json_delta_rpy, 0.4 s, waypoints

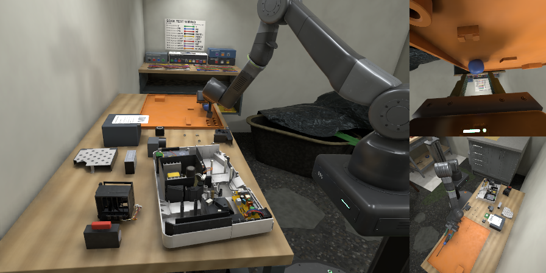R 477 -621 47, 4 -88 -47, 100 5 0, 48. Camera 566 523 379, -7 -91 -41, -100 6 5

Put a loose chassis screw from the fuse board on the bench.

{"arm": {"position": {"x": -2.9, "y": 65.1, "z": 44.9}, "rotation": {"roll": 4.0, "pitch": -2.7, "yaw": -5.2}}}
